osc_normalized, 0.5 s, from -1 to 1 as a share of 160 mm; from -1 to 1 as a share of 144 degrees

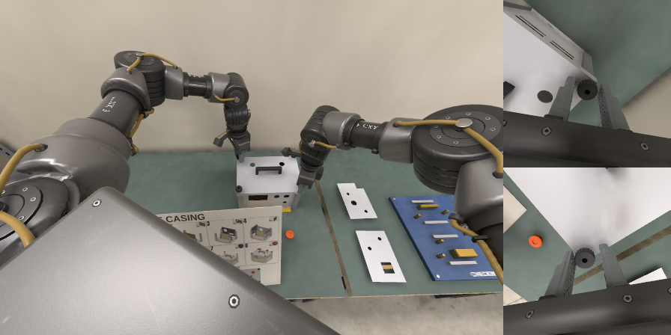R 534 65 156, 0 0 -100, 99 16 0, 33. L 546 339 156, 0 0 -100, 53 85 0, 32. Base. Camera 117 38 734, 54 31 -78, 49 -87 0

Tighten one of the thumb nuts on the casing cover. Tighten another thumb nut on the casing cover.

[-0.003, -0.002, -0.002, 0.001, -0.001, 0.236, 0.75, 0.004, 0.003, -0.004, 0.000, 0.001, 0.226, 0.75, 0.000, 0.000, 0.000]
